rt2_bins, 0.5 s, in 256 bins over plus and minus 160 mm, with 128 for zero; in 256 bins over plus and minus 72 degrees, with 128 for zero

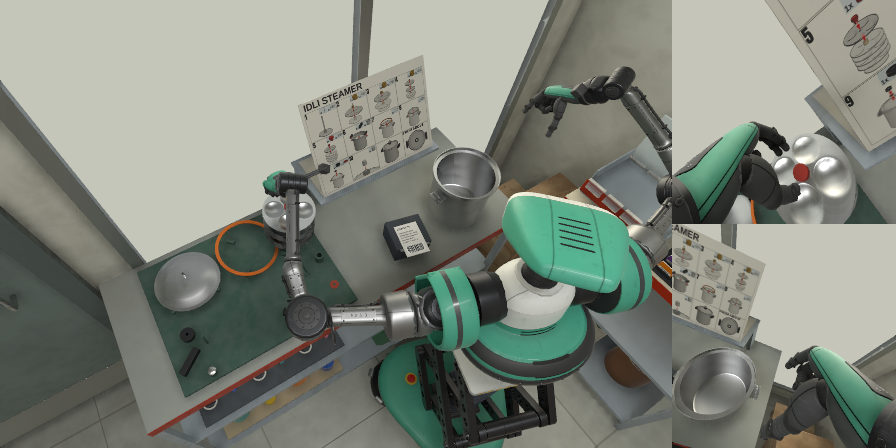R 499 -226 385, -6 25 -97, 98 21 0, 60, tips 16 -4 125, 15 98 126, 6 43 74, -10 40 66, -22 39 60. L 509 504 220, 0 0 -100, -95 -31 0, 48, tips 15 -15 124, 23 -79 125, 7 -79 126, -10 -40 66, -21 -40 60. Base. Camera -258 520 1252, 53 -11 -84, -21 -98 0

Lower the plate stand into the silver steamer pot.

0 128 128 128 128 128 128 97 128 128 128 128 128 128 128 128 128 128 128 128 128 128 128 127 126 114 132 126 129 127 128 128 128 128 128 128 128 128 128 128 128 128 128 128 128 128 128 128
